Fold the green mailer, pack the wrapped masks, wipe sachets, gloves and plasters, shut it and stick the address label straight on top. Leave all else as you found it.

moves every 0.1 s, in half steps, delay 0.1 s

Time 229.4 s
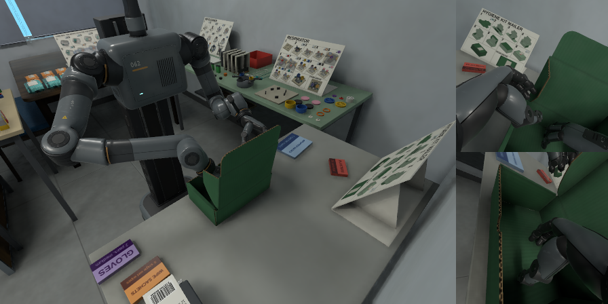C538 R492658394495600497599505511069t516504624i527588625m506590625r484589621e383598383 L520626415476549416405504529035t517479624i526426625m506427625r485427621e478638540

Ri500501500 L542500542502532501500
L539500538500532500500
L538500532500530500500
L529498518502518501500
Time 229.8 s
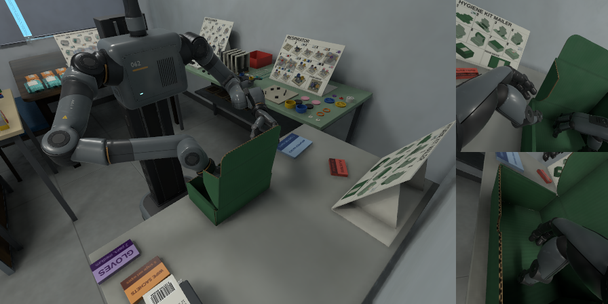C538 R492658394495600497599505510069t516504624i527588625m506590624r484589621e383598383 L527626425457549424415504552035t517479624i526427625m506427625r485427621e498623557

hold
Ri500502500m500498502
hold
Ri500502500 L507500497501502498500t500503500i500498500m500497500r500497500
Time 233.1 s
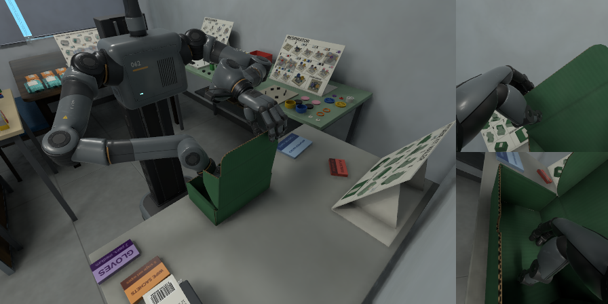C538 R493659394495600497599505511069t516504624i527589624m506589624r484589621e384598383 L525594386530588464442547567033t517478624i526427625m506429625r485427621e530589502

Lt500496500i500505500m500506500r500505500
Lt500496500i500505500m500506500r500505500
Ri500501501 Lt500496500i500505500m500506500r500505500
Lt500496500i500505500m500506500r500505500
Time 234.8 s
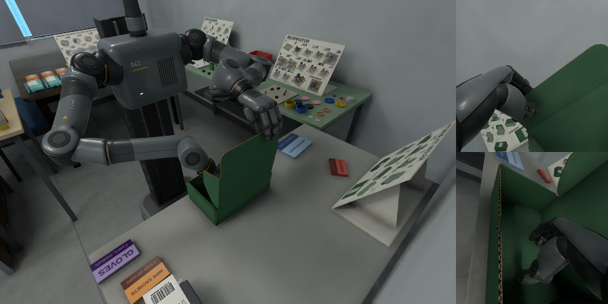C538 R492658394495600497599505511069t516504624i527589625m506589624r484589621e384598383 L525594386529589464443547567000t516463623i524448623m506448624r487447622e530589502

Ri500499500 L481506523477500481500e502520536
L480512525470498476500e499526539
L482518522471498475500
L487524518471500475500
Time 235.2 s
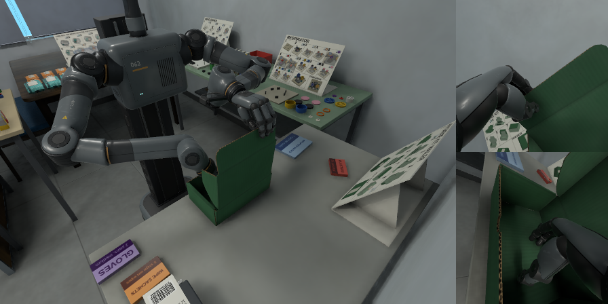C538 R492658394495600497599505510069t516504624i527590625m506589624r484589621e384598383 L522594390539578452449562559000t516463623i524447623m506448624r487447622e530592508

L488530516471500475500t506468484i499514494r501508496
Ri500498500m500496501 L490536515473498476500
L492542511472498478500
L496548509472500478500t505470485i499515493m500512493e488526516
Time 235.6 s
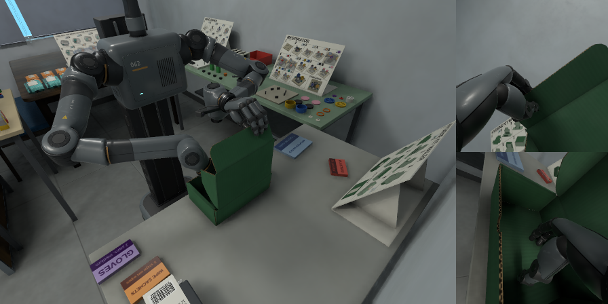C538 R492658394495600497599505510069t516504624i527590625m506590624r484589621e384598383 L518596395552557437463582544000t516461622i524447624m506447625r487446622e528599514

L498552506475500477500e489522509
L500552503475500477500e487522501
L503550500473500479500
Ri500497501 L504550498473500479500
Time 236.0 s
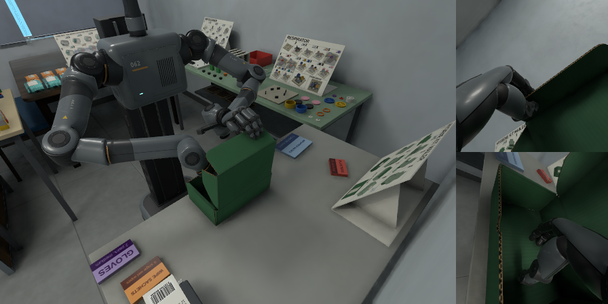C538 R492658394495600497599505510069t516504624i527590624m506589624r484589621e384598383 L516602397561532427480595525000t516461622i524447623m506447624r487447621e526604516

Rm500496502 L504546498475500480500
L504532498484500488500
L505520496
hold
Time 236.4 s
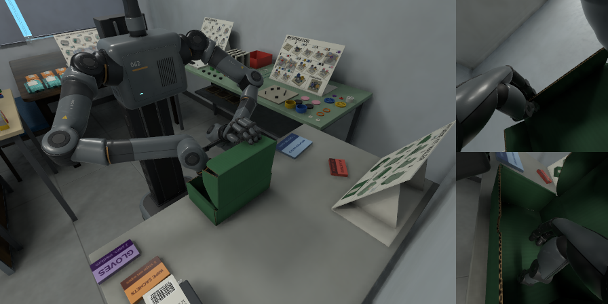C538 R492658394495600497599505510069t516504624i527589625m506589625r484589621e384598383 L515607397564509424494600508000t516462623i524448623m506448624r487448620e523608513

L508510496504500505500
Rm500496501 L508494496514500515500i499513495m500511495
L509476494525498523500
L509468494530498526500e516478516
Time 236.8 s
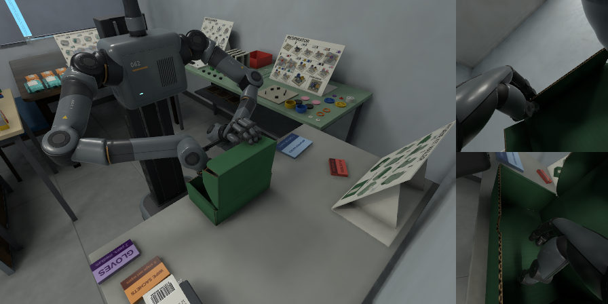C538 R493658394495600497599505510068t516504624i527589625m506589625r484589621e384598383 L516606397563514424491599511000t516462623i524448623m506448624r487449620e524607514

Ri500498500 L511468495529500528500
L512466494529500528500
Rm500497501 L511468491529500525500
L509480494518498516500
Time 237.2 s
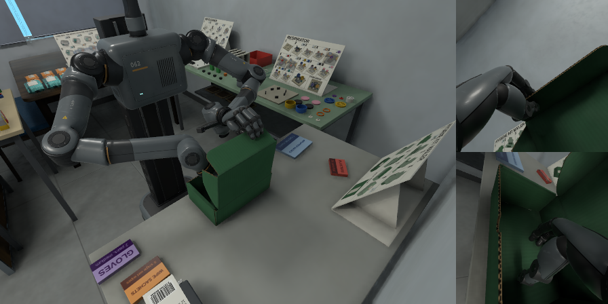C538 R493658394495600497599505511068t516504624i527589625m506589625r484589621e384598383 L516600396558542430473591532000t516462623i524448624m506448624r487448621e527603517

Ri500498500
hold
Rm500497501
Ri500498500 Lt504477490i499510495m500508495r500506497
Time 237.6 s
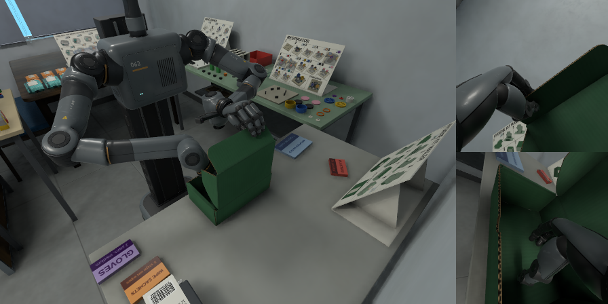C538 R493658394495600497599505511068t516504624i527589625m506589625r484589621e384598383 L517598396555551434467586539000t516462623i524448624m506448624r487448621e527602516

Lt501492498i500503499m500503499r500502499
Lt500501500i500499500m500499500r500499500
Rm500498501 L506500499t500501500i500499500m500499500r500499500
Lt500501500i500498500m500498500r500498500
Lt500501500i500498500m500498500r500498500
Lt500505499i501494500m500493499r499493500
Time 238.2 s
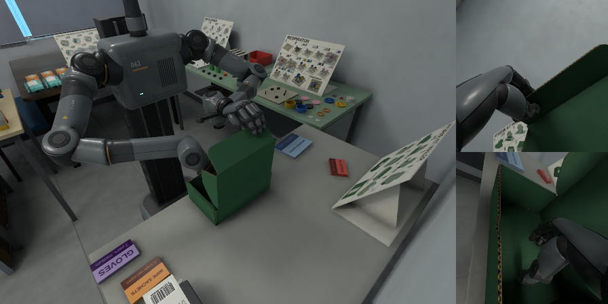C538 R493658394495600497599505511068t516504624i527589625m506589624r484589621e384598383 L517597396555551434467586539002t517465623i524446624m506446625r487446621e527602516

Lt500511500i501488501m500487500r499492499
Lt500514500i501484501m500484500r499488499
Lt500509500r499491500
Lt500504500m500494500r499491501
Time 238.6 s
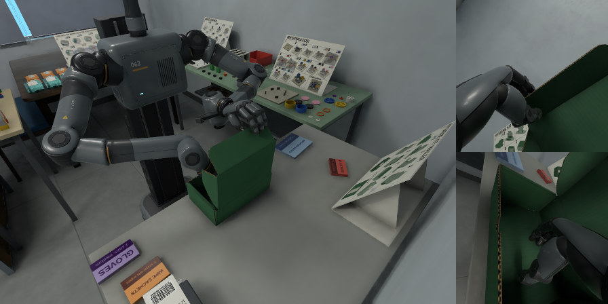C538 R493658394495600497599505511068t516504624i527589625m506589624r484589621e384598383 L517597396555551434467586538028t517476623i525432625m506431625r486435620e527602516

Rm500499501
hold
hold
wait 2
L535502527502500501500e513478544
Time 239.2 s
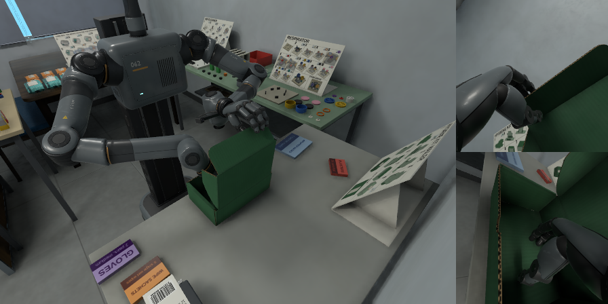C538 R493658394495600497599505510069t516504624i527589625m506589624r484589621e384598383 L517597396555551434467586539034t517478623i526428625m506428625r485428621e527602516

L567500557503500502500e520458585
L584500569504502505500e516446602
Rm500499502 L585500563504502505500e508442596
L590500549510500507500e503438578
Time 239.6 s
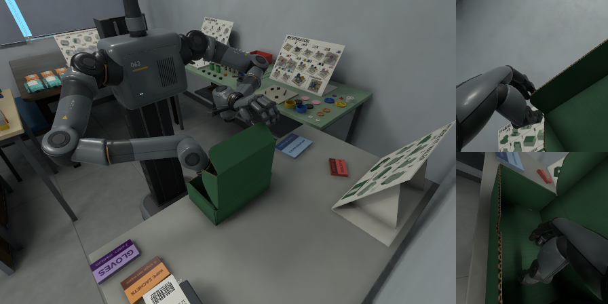C538 R492658394495600497599505510069t516504624i527589624m506589624r484589621e383598383 L528597406554553435465585540034t517478623i526428625m506428625r485428621e530594530

L591502535514498512500e503434558
Ri500497501 L583508522519498518500
L574516513525500520500
L557528509528500522500
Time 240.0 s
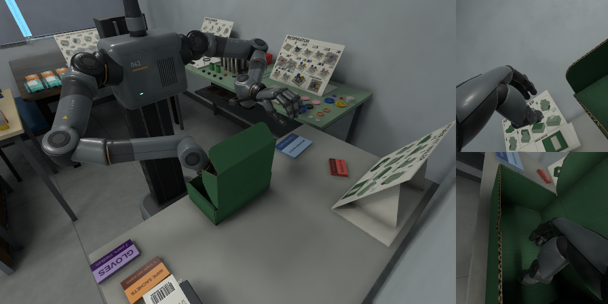C538 R493658394495600497599505510069t516504624i527589625m506589624r484589621e384598383 L547598415549564440458577548034t517478623i526428625m506428625r485428621e531581544

Ri500497500 L545536510529500525500
L540538509529500525500
L540538506528500522500
L540538506530500524500
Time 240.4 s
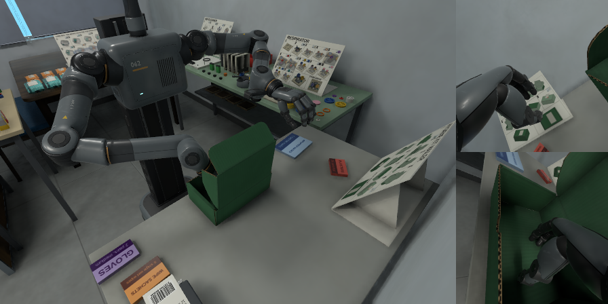C538 R493658394495600497599505510068t516504624i527589625m506589625r484589621e384598383 L557605419536582456447557562034t517478623i526428625m506428625r485428621e532573545

L540540506529498525500
L538542505529498525500
Rm500500501 L538544505529500525500
L539540508529500525500
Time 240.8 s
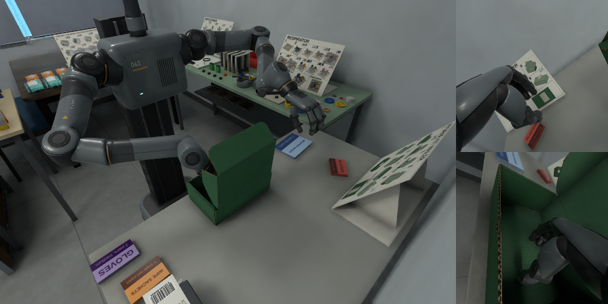C538 R493658394495600497599505510068t516504624i527589625m506589625r484589621e384598383 L564613421522593472439536571034t517478623i526428625m506428625r485428621e533568541

L536536508527500521500
L520524502517500514500
Le501494491
hold
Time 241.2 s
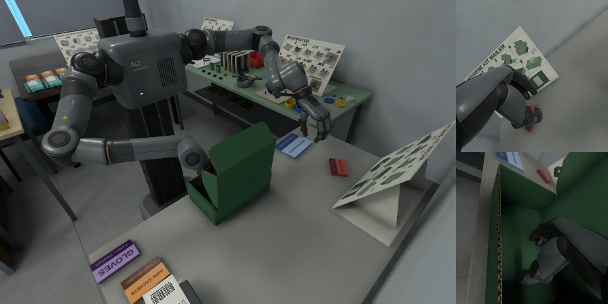C538 R493658394495600497599505510068t516504624i527589625m506589624r484589621e384598383 L571621423506599491435511576034t517478623i526428625m506428625r485428621e535567535

hold
Rm500500501 L502502497i500499500
Lt500507502i501490500m500496500r500499500
Lt499526501i503471497m500483500r499489500
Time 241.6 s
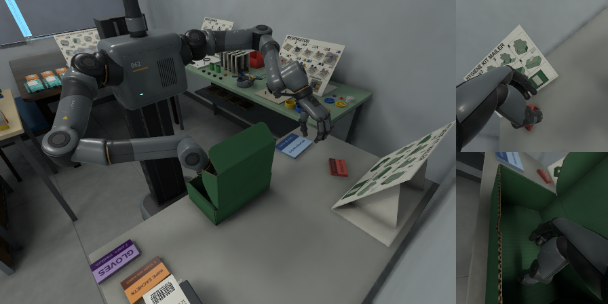C538 R492658394495600497599505510069t516504624i527589625m506589624r484589621e383598383 L571621424505600492435509576034t517478623i526428625m506428625r485428621e535566535

Lt500541494i505455488m500464495r497472498
Lt501547483i504458484m500451485r495453488
Lt501533483m500464486r496457484
Li502486491r497473487
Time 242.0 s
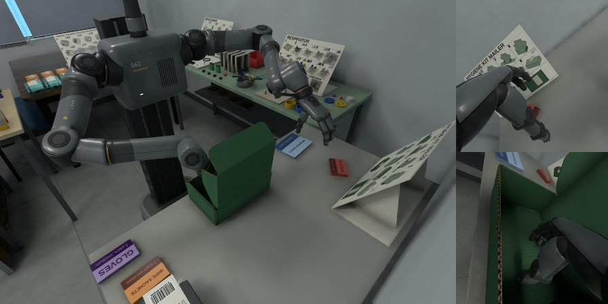C538 R492658394495600497599505510069t516504624i527589625m506589624r484589621e383598383 L571621424505600492435509576096t516519619i530384615m506392620r482399619e535566535

Lt500506494m500491494r499488492
Lt500503497r499495496
Rm500501502
R487522498 L500506503t500497502i500504503m500502503r500502502
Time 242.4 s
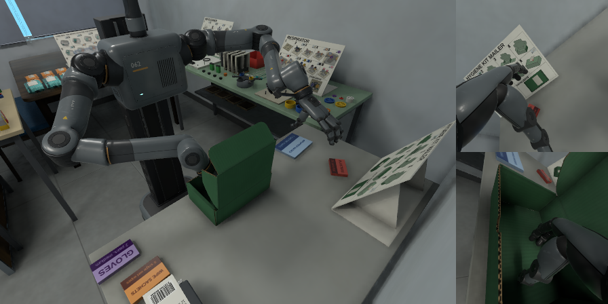C538 R492658394495600497599505510069t516504624i527589625m506589624r484589621e383598383 L571621424505600492435509576096t517536607i532370607m506370608r480371605e535566535

R479486505502502501500 L499522536502498501500t500493507i499509508m500509508r501508508
R471444514502502494500 L496536571502494501500t500489509i499510508r501508508
R464410523501504491500i500501500m500498500 L491540592502494501500i500506503m500504501r501506505
R452408527501510496500i500502500m500499499 L488538597502494501500t500500501i500503502m500502502
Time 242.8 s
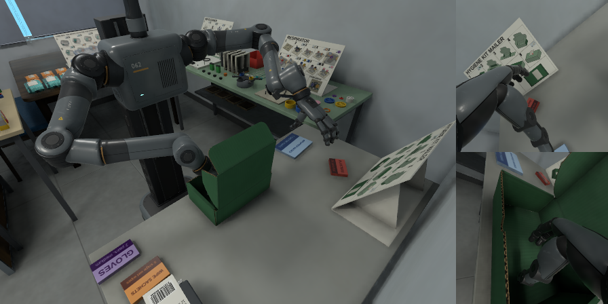C538 R490656394497600498599504510068t516504624i527586625m506591626r484589621e378596382 L571625428505600493434508575096t517532611i531376612m506375613r480375609e533565542

R440430512501518498500i500502500e440462494 L489542595502494501500t500499501i500502502m500504503r500504502
R429454489502526501500m500500499 L492546590503494502500t500499501
R420474471502532501500i500501500 L492548587502494504500t500494503i500504501m500502500
R417486458502536501500 L491544582502494504500t499482507i500510504m500505501
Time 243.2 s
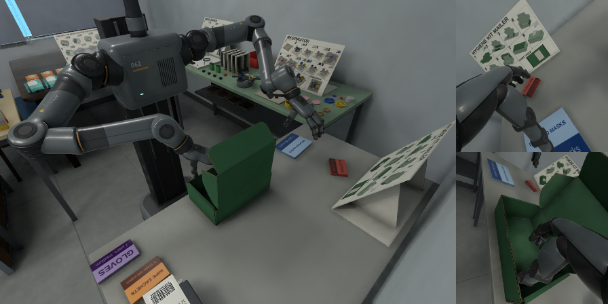C538 R479639398501600498600499500068t516504624i527588625m506589625r484589621e364589381 L569633449505600494431508572096t517527615i531381616m506380617r481380613e527559555

R418492447500538503500 L492528553502496501500t500500499i500499500m500499500
R421496435500538503500 L496510519t500498501i500501501m500501501
R427500424502536501500 Lt500508496i500496498m500498500
R431502417500536500500 Li500498499
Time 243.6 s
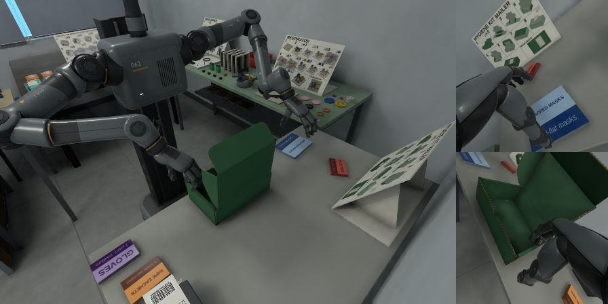C538 R459635387500600499595500469068t516504624i527589625m506589625r484589621e347581386 L567640463504600495428506569096t517520618i530385617m506382617r481382614e523555561

R450498408499532502500
R470492400499526502500
R488490396500522500500
R496488392500522500500e514496490
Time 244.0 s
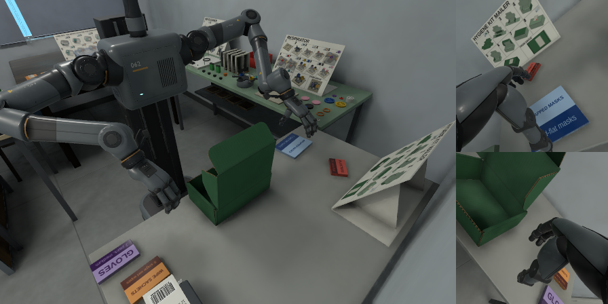C538 R448635367499600499585500448068t516504624i527589625m506589625r484589621e339573389 L567640463503600495428506569096t516524616i530383616m506382618r481382614e523555561

R499490391499522502500e526500484
R499490401499520502500e528510485
R500494441498512499500
R499498480
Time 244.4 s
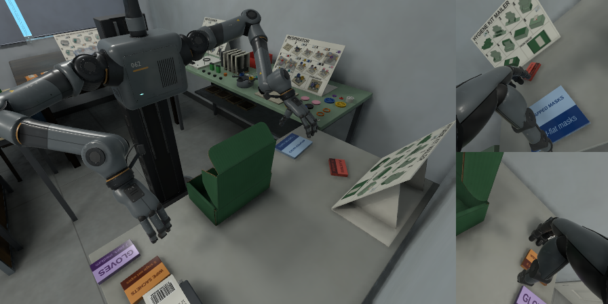C538 R448633347499600500577501436068t516504624i527589625m506589625r484589621e344574386 L567641463503600495428506569096t516524616i530383616m506382618r481382614e523555561

hold
hold
hold
hold
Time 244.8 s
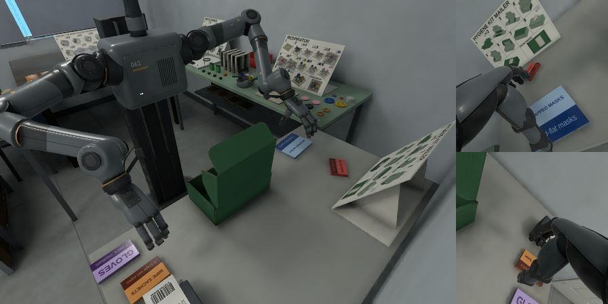C538 R448632342499600499575500434068t516504624i527589625m506589625r484589621e344574386 L567641463503600495428506569096t516524616i530383616m506382618r481382614e523555561

L499500502
R499500504 L498498503
hold
hold
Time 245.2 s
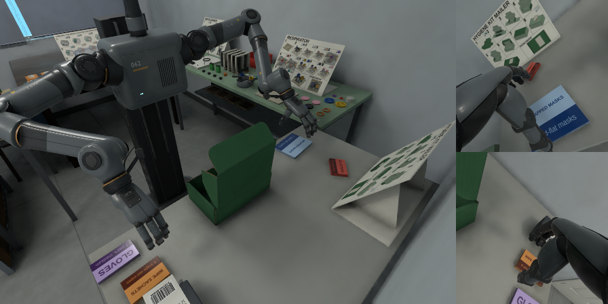C538 R448632342499600499575500434068t516504624i527589625m506589625r484589621e344574386 L567640463503600495428506569096t516524616i530383616m506382618r481382614e523555561

hold
L502532501
L502566501
L502578501
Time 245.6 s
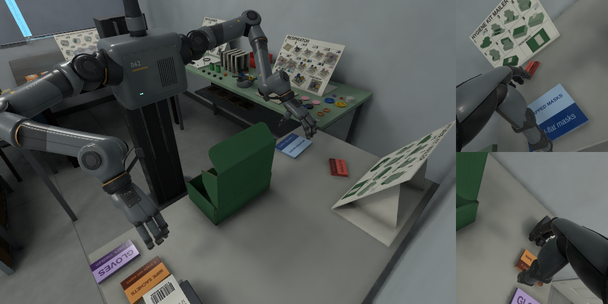C538 R447632342499600499575500434068t516504624i527589625m506589625r484589621e344574386 L567643463503600495428506569096t516524616i530383616m506381618r481382614e523556561

L502568501
L502554501
L500540500
L500526500
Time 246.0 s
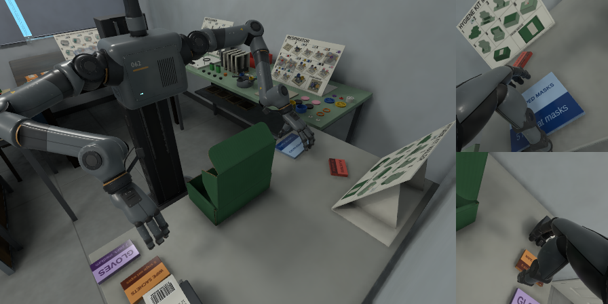C538 R448632342499600499575500434068t516504624i527589625m506589625r484589621e344574386 L567658464503600495428505569096t516524616i530383616m506382618r481382614e526566558

L499518502
L502510501
hold
Lt500501500
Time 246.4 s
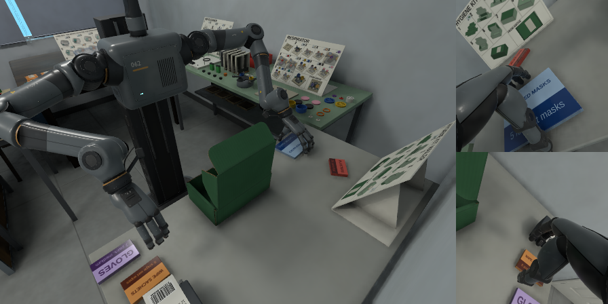C538 R448632342499600499575500434068t516504624i527589625m506589625r484589621e344574386 L568662464503600495428506569096t517524616i530383616m506382618r481382614e526569558

hold
Lt500497501i500502502m500502502r500502502
R500498500 Lt500496502i500504503m500505503r500504503
Lt500495502i499505503m500505503r500504503
Li499507504m500505503r501505503
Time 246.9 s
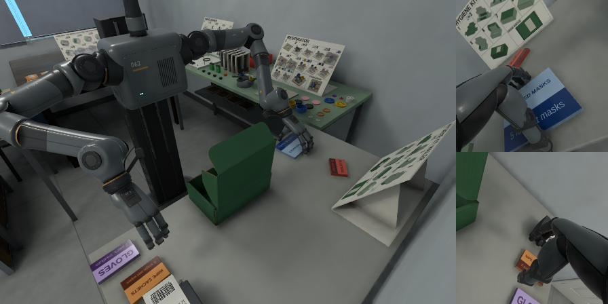C538 R448632342499600499575500434068t516504624i527589625m506589625r484589621e344574386 L568662464503600496428505569096t517524617i530384618m506384619r481384615e526569558

L500502500i499506503m500504503r501505503
Li499505503m500505503r501505503
Li499505503m500505503r500505503
Li499505502m500506502r500505502
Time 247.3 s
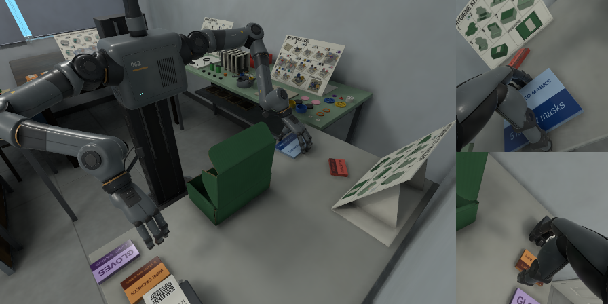C538 R448632342499600499575500434068t516504624i527589625m506589625r484589621e344574386 L567662464503600496428505569096t517522617i529392622m506389623r482390620e526569558

Lt500496502i499505502m500506501r501505501
Lt500498501i500499500m500507501r500505500
Lr500505500
Lm500506500r500499500
L500502500r500499500
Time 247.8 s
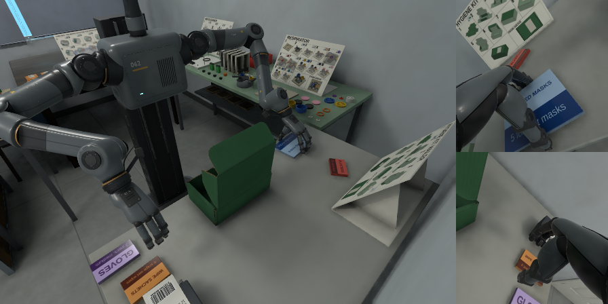C538 R447632342499600499575500434068t516504624i527589625m506589625r484589621e344574386 L567661464504600495428506569096t517521618i529394623m506394624r482397621e526569558

L500490500m500506500
L500472500t500494502i500502501m500501501r500501500
L502442501t500488504i500505502m500503501r500502500
L500416500t500484505i499509503m500505501r500503501
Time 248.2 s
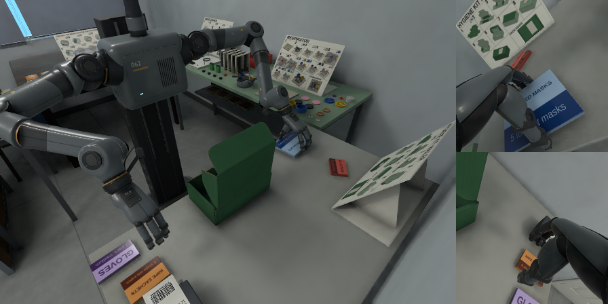C538 R448632342499600499575500434068t516504624i527589625m506589625r484589621e344574386 L567658464503600495428505569096t517519619i529394624m506396624r482396621e526567558

L500404500t500485504i499510503m500508501r500504501
L500410500
L500446500t499487503
Lt499488503m500508501
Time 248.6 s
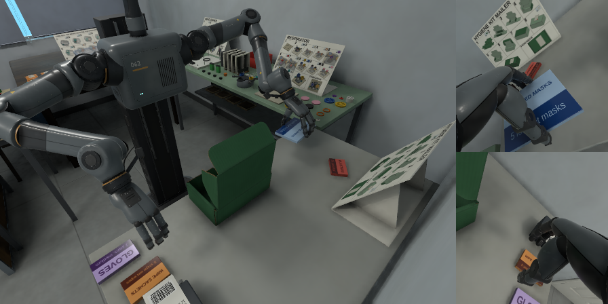C538 R447632342499600499575500434068t516504624i527589625m506589625r484589621e344574386 L568639464504600495428506569096t517515620i529395624m506396624r482396621e523554561

hold
hold
R489512463500506500500t500496500i500504500m500504500r500504500 L457498484500510500500
R478524428500510500500t500492500i501508500m500508500r499508500 L412496469500520500500
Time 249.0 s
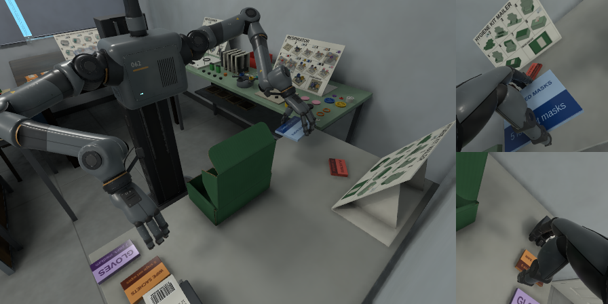C538 R448632342499600499575500434068t516504624i527589625m506589625r484589621e344574386 L568638464503600495428506569096t517516620i529395624m506396625r482396621e522553562

R474530413500512500500 L396498460500524500500
R475530418500512500500 L398500460500524500500t498489503r500504501
R486518451500508500500 L400500461502524501500
R497506483t501500500 L399500463502524501500e514512488
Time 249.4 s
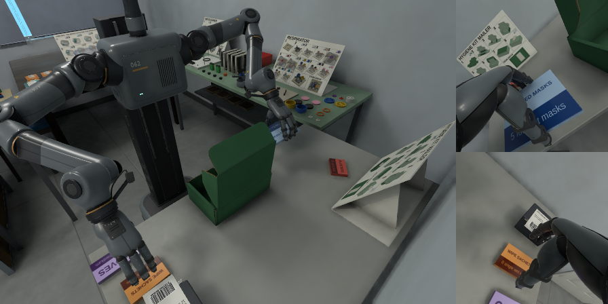C538 R442638326499600500569501428084t516496624i528596625m506597625r483597621e347578385 L547638456503600495440506580096t517516620i529395624m506396625r482396621e522554562

L398498464499524502500
L399500463499520502500
L408502450
R500500500 L419500435500500500500
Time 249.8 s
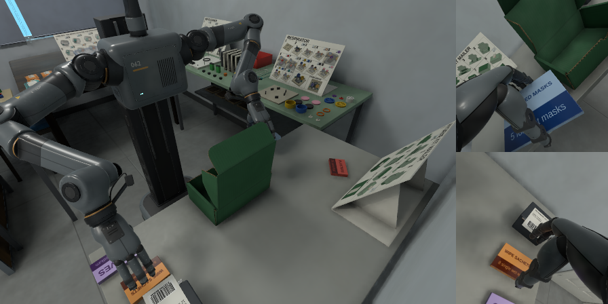C538 R442639324499600500568500427084t517496624i528597625m506597625r483597621e348579385 L523638447502600495455505589096t516517620i529395624m506396625r482396621e526559558

L419500431500494500500
L418500429500492500500
L422500423500488500500t500489503r500504501e520578385
L432500415500482500500
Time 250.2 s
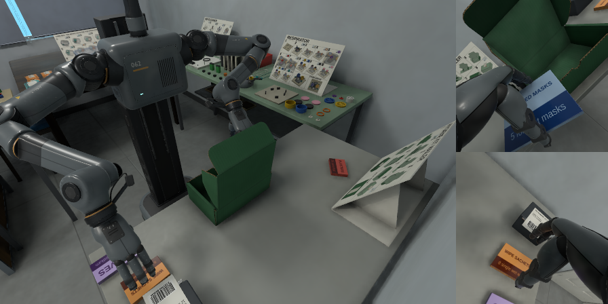C538 R442639324499600499568500427084t517496624i528597625m506597625r483597621e348579385 L505638432502600495451505587096t516517620i529395624m506396625r482396621e533577541

L440502408500480500500
L447504406500480500500
L477506401500484500500
L510512399498488499500e476514412
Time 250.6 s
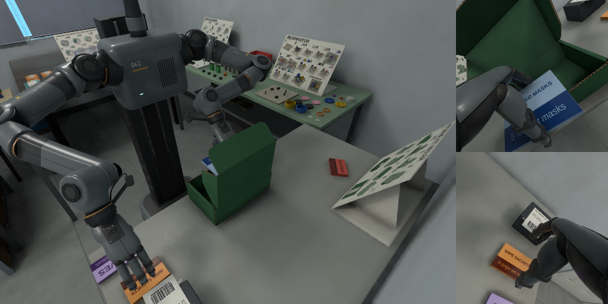C538 R442639323499600499568500427084t517496624i528597625m506597625r483597621e348579385 L493639412502600496439505579096t516517620i529395624m506396625r482396621e531591512

L522536420492494494500e479514446
L520562448487498491500e480526473
L510576475e483534493
L505590496497500498500t503482504m500504500r500502500e485536504
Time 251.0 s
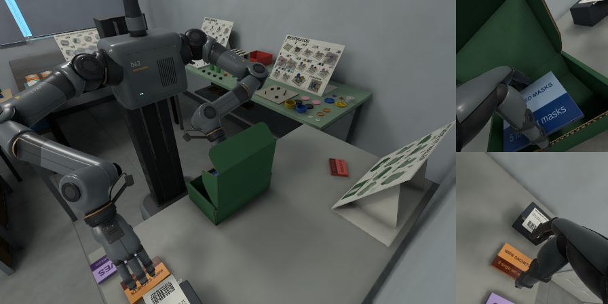C538 R442638324499600499568500427084t517496624i528597625m506597625r483597621e348579385 L496644396506599491435511576096t512521618i529399625m506399625r482398621e526595498

L506598502m500503500e486538510
L509502491500500500500t507473510i500505501m500505500e502498501
Lt508476511i501500500m500502500
Lt506489504i500497499m500500499
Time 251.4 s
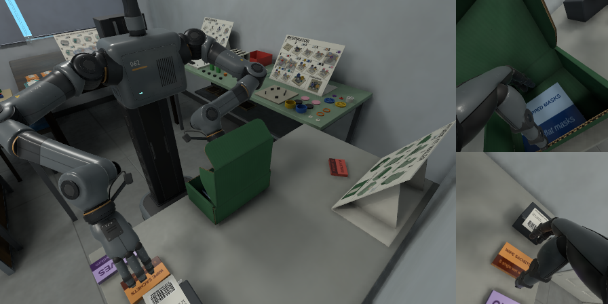C538 R441638325499600499568500427084t517496624i528597625m506597625r483597621e348579385 L494645396500600499436501577096t511518619i528405627m506403625r483399621e525594495

L503506502t502495502i500502499m500504500
Lt501494501i500504499
Lt501493502i500505500m500505500
Lt500503499i500496499m500501500r500501500
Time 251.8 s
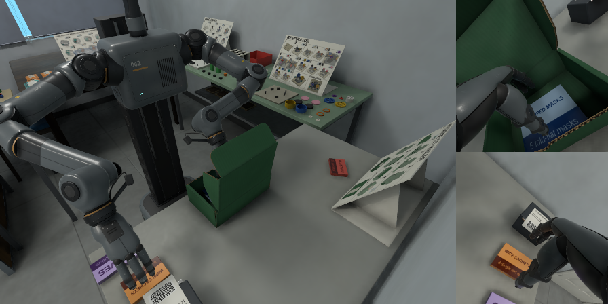C538 R442638324499600499568500427084t517496624i528597625m506597625r483597621e348579385 L496646395503600494436507576077t517501625i528408626m506408625r483399621e526595496

Lt500501498i500501499m500505499r500504500
Lt500502499i500500499m500505500
Lt500499499i500503500m500505500r500504500
Lt500497500i500504500m500505500r500504500
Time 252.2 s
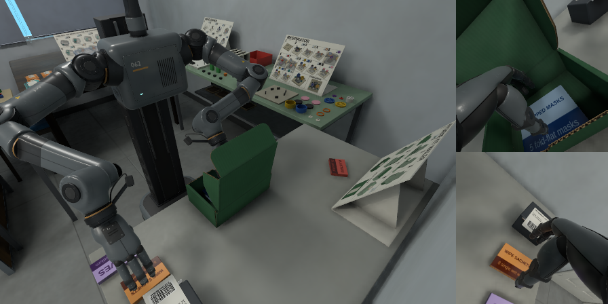C538 R442639323499600500568500427084t517496624i528597625m506597625r483597621e348579385 L496646395503600493436507576075t517502624i528408625m506413625r483403621e526595496

Lm500505500r500504500
Lt500496500i500504500m500505500r500504500
Lt500496500i500504500m500505500r500504500
Li500504500m500505500r500504500
